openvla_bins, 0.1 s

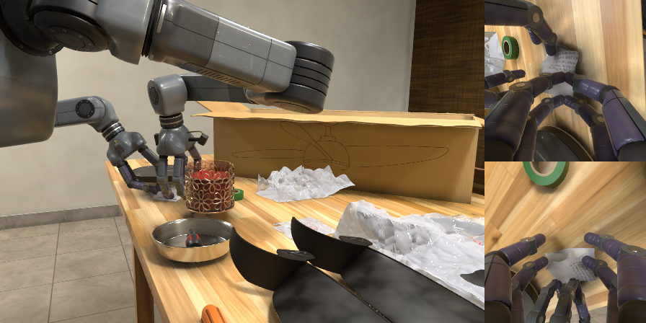R -160 70 1095, 11 92 38, -29 40 -87, 61, tips 22 -40 176, 22 40 176, -22 39 176, -22 -41 176. L -242 72 1126, 60 80 8, -80 60 -4, 0, tips 22 5 175, 22 -7 175, -22 -8 175, -22 5 175. Camera 296, 0 -98 -18

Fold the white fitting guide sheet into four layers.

129 128 127 128 132 129 103 128 128 128 128 128 128 128 128 128 128 128 128 128 128 128 128 128 128 1 128 128 128 128 128 128 128 128 128 128 128 128
